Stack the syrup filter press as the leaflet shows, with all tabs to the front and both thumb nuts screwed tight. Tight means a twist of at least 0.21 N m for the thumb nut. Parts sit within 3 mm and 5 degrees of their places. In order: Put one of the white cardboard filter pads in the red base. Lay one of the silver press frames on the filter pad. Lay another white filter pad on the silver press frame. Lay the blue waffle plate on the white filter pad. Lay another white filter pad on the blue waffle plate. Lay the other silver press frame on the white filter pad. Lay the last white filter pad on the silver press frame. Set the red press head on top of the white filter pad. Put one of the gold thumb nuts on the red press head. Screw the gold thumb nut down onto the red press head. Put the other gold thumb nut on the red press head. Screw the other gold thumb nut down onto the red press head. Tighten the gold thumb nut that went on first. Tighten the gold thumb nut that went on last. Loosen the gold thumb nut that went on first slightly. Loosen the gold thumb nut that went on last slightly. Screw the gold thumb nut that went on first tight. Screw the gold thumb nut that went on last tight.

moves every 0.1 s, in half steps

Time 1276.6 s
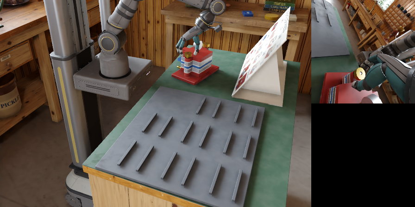C533 R534629546501600501401501488044t513511604i518568605m504568605e484566561

hold
hold
R501500498500486500500
R501500498500470500500
R501500498500446500500
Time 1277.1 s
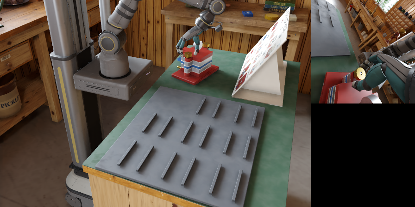C533 R534629546500600501401501484044t513511604i518568605m504568605e483566561

R500498500500430500500
R500498500500420500500
R498498499500416500500
R498498499500416500500
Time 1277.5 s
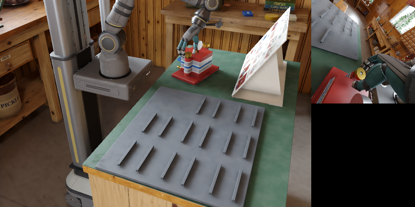C533 R534629546500600502419501441044t513511604i518568605m504568605e478563564

R498498499500416500500
R498498499500416500500
R498498499500416500500
R501500498501414498500
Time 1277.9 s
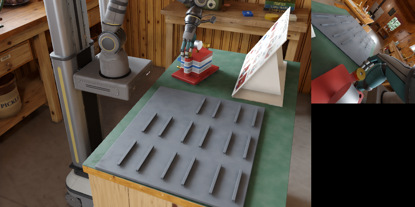C533 R534629546499600502458501409044t513511604i518568605m504568605e468559567

R501500498501414498500
R501500498500416500500
R498498499500416500500
R498498499500416500500
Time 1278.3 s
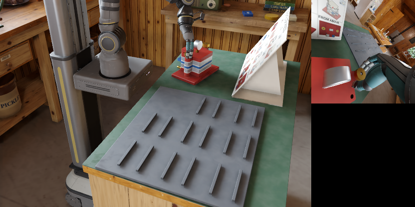C533 R534629547498600501507501400044t513511604i518568605m504568605e455557570

R499498497501416498500
R499500497500416500500
R501500498500416500500
R500500500500416500500
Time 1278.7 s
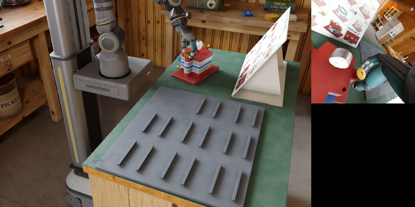C533 R534629547498600500555501416044t513511604i518568605m504568605e443558572

R501498498501418498500
R501498498501428498500
R502500496500444500500
R501500498500466500500
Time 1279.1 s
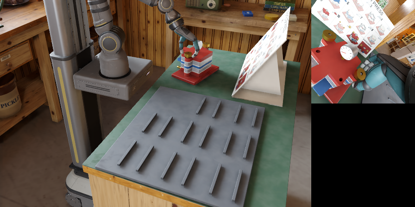C533 R534629547499600500585501447044t513511604i518568605m504568605e436559569

hold
hold
hold
hold
hold
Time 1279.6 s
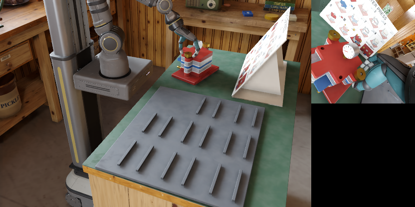C533 R534629547499600499588501453044t513511604i518568605m504568605e435560568

hold
R501502498
hold
hold
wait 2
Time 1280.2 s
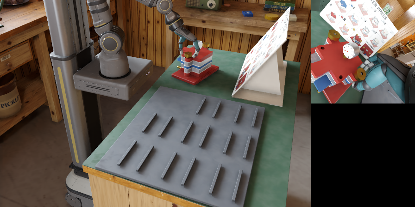C533 R534629547499600500588501453044t513511604i518568605m504568605e435560568

hold
hold
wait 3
R502500496t500505500i500495500m500495500
R502500496500504500500t500511500i500489500m500490500
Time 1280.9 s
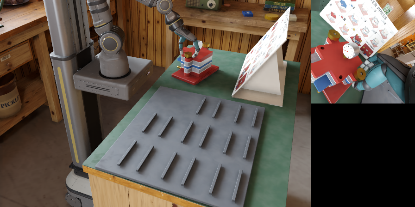C533 R534629547499600499588501453043t513511604i518567605m504567605e435560568

R502500496500522500500t500512500i500488500m500488500
R502500496500542500500t500511500i500489500m500489500
R502500496500556500500t500502500i500499500m499500500
R501500498500560500500t502512496i499493497m500499498
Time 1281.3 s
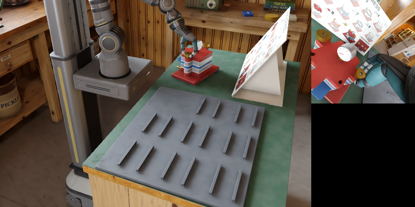C533 R534629547499600500575501434026t511519605i518558606m503557605e438559571

R499500497500544500500t504520494i499489496m500497498
R501498498t505520493i499487496m500496498
Rt507522493i499486496m500495499
Rt508524492i499484495m500494498
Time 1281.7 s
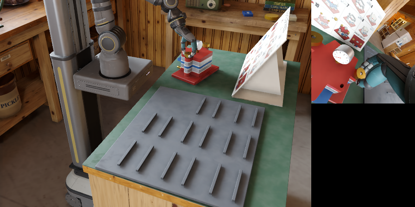C533 R534629547499600500565501424023t509521604i518558605m503557604e440559573

Rt508525491i498483494
R502498496500504500500t509528489i498479493m500490497
R502498496500522500500
R502498496500540500500
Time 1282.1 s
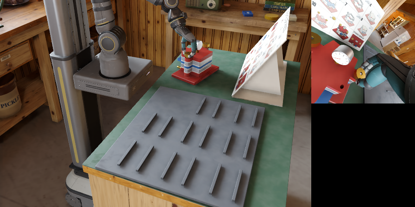C533 R534629546499600500562501422023t509521604i518557605m503556604e441558573

R501498498500538500500t510529489i499480493m501492497
hold
hold
Rt511530488m500492497
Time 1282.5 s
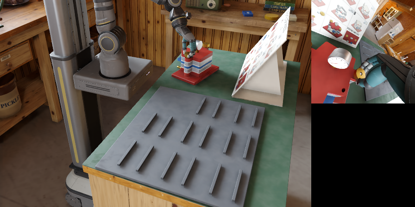C533 R534629546499600500549501413022t509521604i519556605m504556605e444558573

hold
hold
Rt512530488
hold
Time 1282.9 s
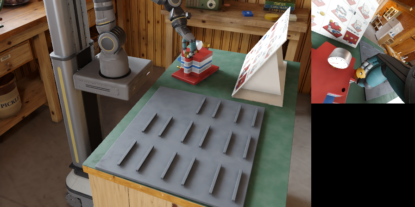C533 R534629546499600500549501413022t510521604i519557605m503556605e444558573

R502500496500506500500
R501500498500524500500
R503500499500540500500
R503500499500536500500
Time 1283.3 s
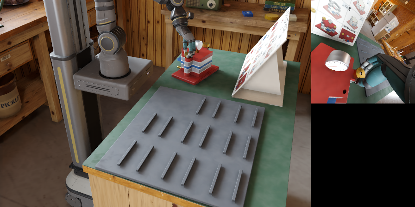C533 R534629546499600500536501407023t511521604i519557605m503555604e446558573

hold
hold
Rt511530488
hold
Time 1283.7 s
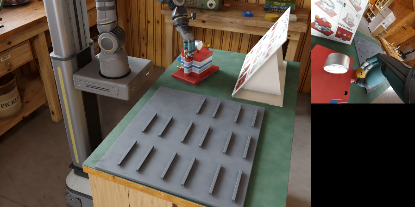C533 R534629546499600500532501405023t512521604i519557605m503555604e448558572

hold
hold
hold
R503498497500522500500
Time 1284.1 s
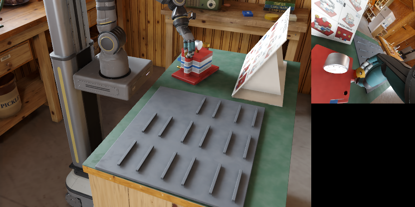C533 R534629546499600500531501405022t513521604i519557605m503555604e448558572

R505498498500540500500
R505498498500540500500
hold
Rt512530487i498480492
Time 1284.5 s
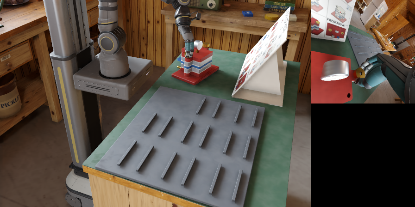C533 R534629546499600501513501401023t512521604i519557605m503555604e453557571

hold
hold
R503498497500504500500
R505498498500522500500
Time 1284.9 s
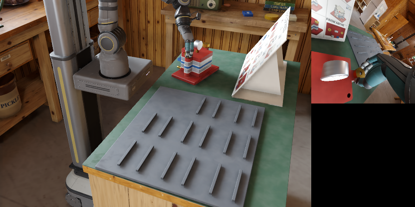C533 R534629546499600501513501401023t513521604i519557605m503555604e453557571

R505500498500540500500
R505500498500538500500
hold
hold
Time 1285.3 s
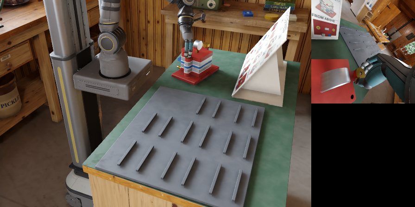C533 R534629546499600501495501400023t512520604i519557605m503555604e458558570

hold
hold
hold
hold
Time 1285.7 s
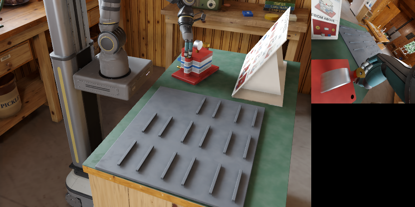C533 R534629546499600501494501400023t512521604i519557605m503555604e458558570

R505500498500524500500
R503500497500540500500
R503500497500540500500
hold
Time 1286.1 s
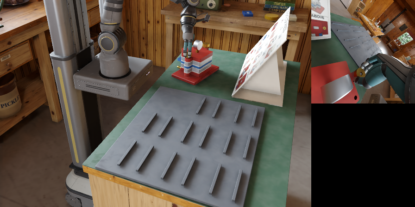C533 R534629546499600501478501402022t516521604i519556605m503556605e462558568

hold
hold
Rt505528489
hold
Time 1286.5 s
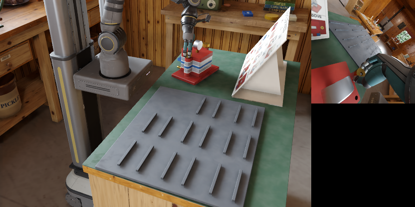C533 R534629546499600501475500403021t519522604i519556605m503556605e463558568

R501498498502506501500
R501500498502524501500t503528489
R502500496500540500500
R501500498500536500500
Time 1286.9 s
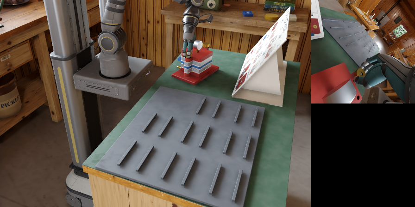C533 R534629546499600501462501407022t516522604i519556605m503557605e466559567

R499500497500522500500
hold
hold
hold
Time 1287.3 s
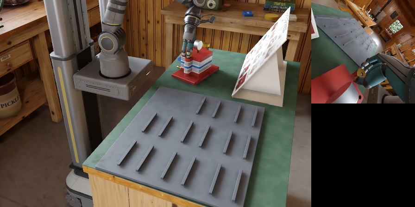C533 R534629546499600501457501410022t515522604i519556605m503557605e468559566

hold
hold
R499500497500522500500
R499500497500540500500t505529489m501490497
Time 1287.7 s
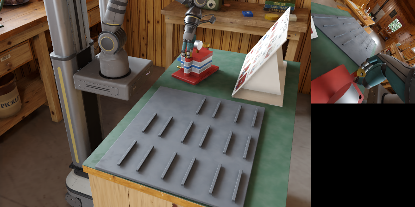C533 R534629546499600501455501411022t515521604i519556605m503557605e468559566

R499500497500540500500
hold
hold
Rt510530488i497483494m500489496
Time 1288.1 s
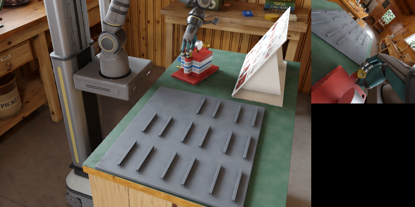C533 R535629545500600501441501419023t511521604i518555605m504558605e472561565

hold
R497500501500506500500
R497500501500524500500
R497500503500540500500t512530487
R497500503502538501500
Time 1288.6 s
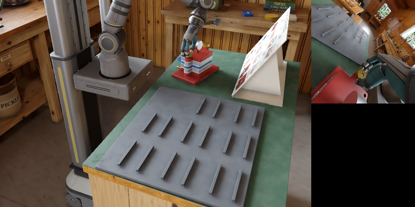C533 R535629545500600501433501426023t509521604i518555605m504558605e474561564

hold
hold
R497500503500504500500
hold
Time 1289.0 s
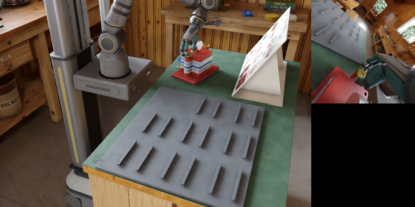C533 R534629545500600501426501432022t513521604i517556605m504558605e476562564

hold
Rt510528489
Rt496523491i500483494m500491497
Ri501484494m500491497
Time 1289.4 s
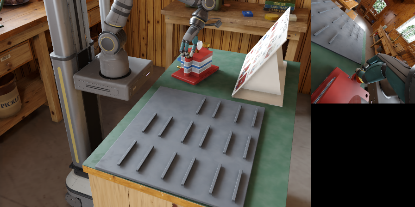C533 R534630544500600501426501433000t525542598i516549604m504552604e476562563

R498496510502506501500t492510496m500492498
R498496510502522501500t491504499i501488495
R497496512500532500500t490498502i500493498m500494499
R500496511500526500500t490493504i499496499m499495499
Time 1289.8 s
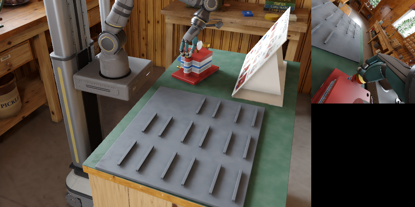C533 R534629544500600501418500443000t524544598i518546604m504552605e478563563

R499496513t490491505i499499500m499496499
Rt490490505i499500500m500496499
Rt490489505m500496499
Rt490488504i500501500
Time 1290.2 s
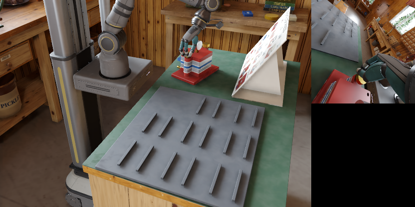C533 R534629544500600501416500446000t523542600i517547604m504553606e479563562

Rt490488504m500496499
Ri500501501m500496499
Rt492492503
Rt492491503i500503501m500499499
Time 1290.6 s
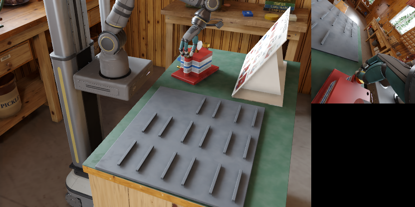C533 R534629544500600501416500446004t522535602i518549605m504554606e479563562

Rt491484503i500511501m500506500
Rt491478502i500517500m500511499
Rt490476502i500516500m500512499
Rt488472501m500509499
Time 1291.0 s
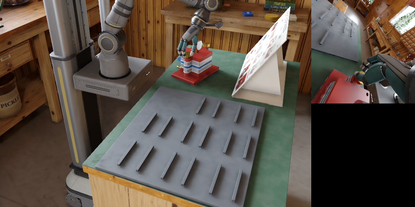C533 R533629544500600501416500446021t522531602i518565606m504564605e479563562

Rt486470501
Rt485467501
Rt483466500
Rt494491500
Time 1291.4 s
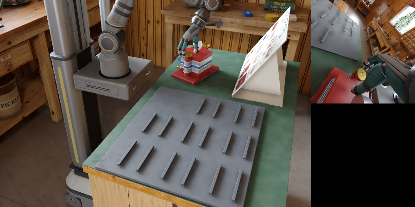C533 R534629546500600501416500446053t509501603i518567606m504567605e479563563

Rt501505501
Rt504509501
Rt504508500
Rt503505500
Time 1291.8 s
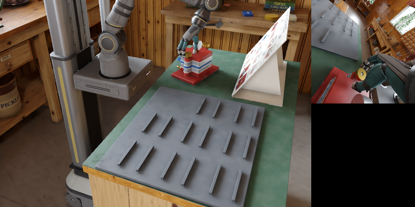C533 R534629546500600501416501445046t511509604i518567606m504567605e479563563

hold
hold
hold
hold
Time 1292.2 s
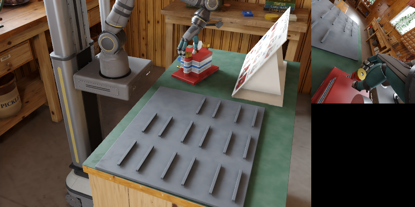C533 R534629546500600501416501445044t513511604i518567606m504567605e479563563

hold
hold
hold
hold
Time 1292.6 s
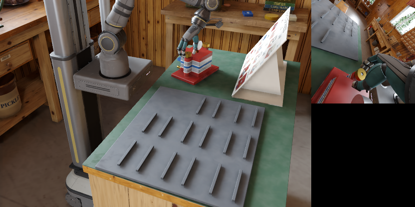C533 R534629546500600501416501445044t513511604i518567606m504567605e479563563

R501500498500486500500
R501500498500470500500
R500500500501446498500
R498498499501430498500
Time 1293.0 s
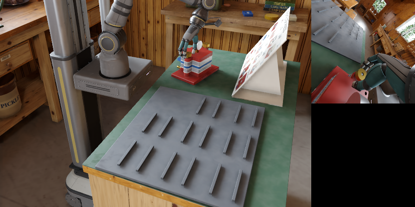C533 R534629546500600502425501434044t513511604i518567606m504567605e476562564

R497498501500420500500
R498498499500416500500
R500498500500416500500
R501498498500414500500
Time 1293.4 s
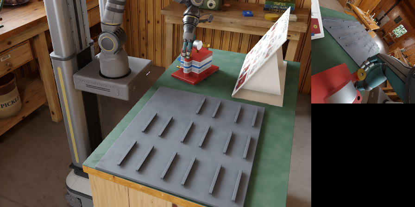C533 R534629546499600502471501404044t513511604i518567606m504567605e466559567

R499498497500414500500
R499500497500414500500
R499500497500416500500
R498500499500416500500
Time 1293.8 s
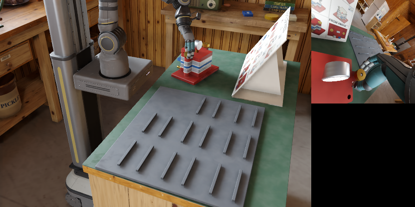C533 R534629546498600501522501402044t513511604i518567606m504567605e453557571

R499500497500416500500
R501498498501418498500
R501498498501430498500
R501498498501446498500
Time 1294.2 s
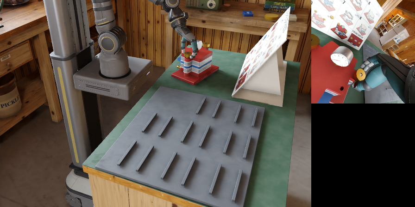C533 R534629547498600500563501422044t513511604i518567606m504567605e442558573

hold
R501500498500492500500
R501500498500510500500
R501500498500518500500
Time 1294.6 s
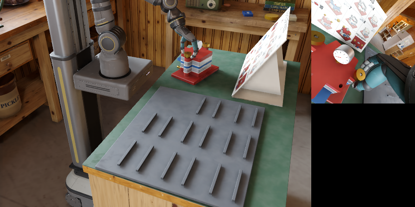C533 R534629547499600500567501426044t513511604i518567606m504567605e440559573

hold
R501500498500508500500
hold
hold
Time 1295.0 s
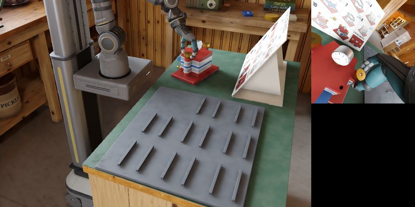C533 R534629547499600500563501422044t513511604i518567606m504567605e441559573

hold
hold
hold
hold
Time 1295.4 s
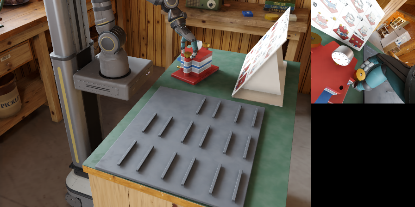C533 R534629546499600500563501422044t513511604i518567606m504567605e441559573

hold
hold
hold
hold
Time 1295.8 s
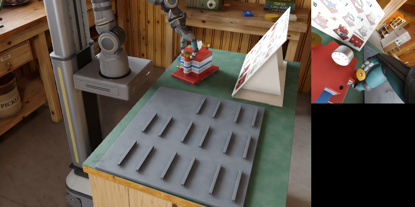C533 R534629547499600500563501422044t513511604i518567606m504567605e441559573

hold
hold
hold
hold
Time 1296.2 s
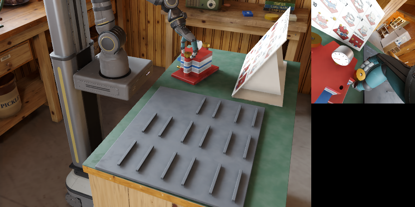C533 R534629547499600500563501422044t513511604i518567606m504567605e441559573

hold
hold
hold
hold
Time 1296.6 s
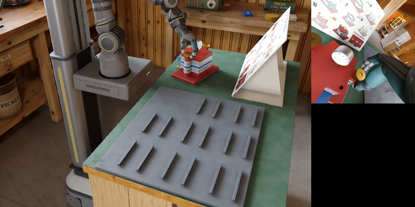C533 R534629547499600500563501422044t513511604i518567606m504567605e441559573

hold
hold
hold
hold
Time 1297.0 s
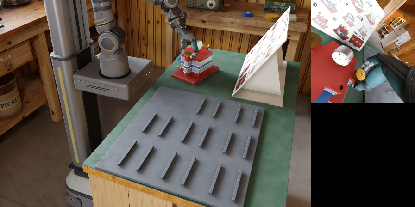C533 R534629547499600500563501422044t513511604i518567606m504567605e441559573

hold
hold
hold
hold
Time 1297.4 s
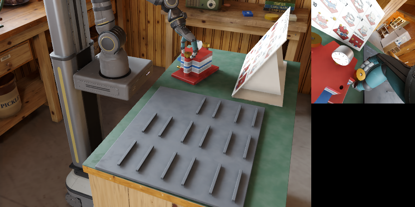C533 R534629547499600500563501422044t513511604i518567606m504567605e441559573

hold
hold
hold
hold
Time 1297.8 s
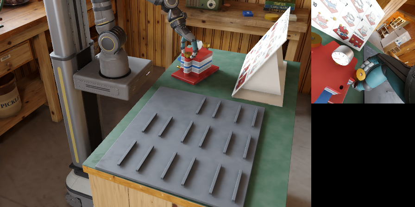C533 R534629547499600500563501422044t513511604i518567606m504567605e441559573

hold
hold
hold
hold
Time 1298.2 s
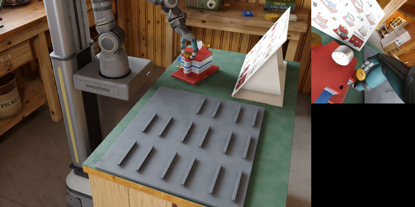C533 R534629547499600500563501422044t513511604i518567606m504567605e441559573

hold
hold
hold
hold
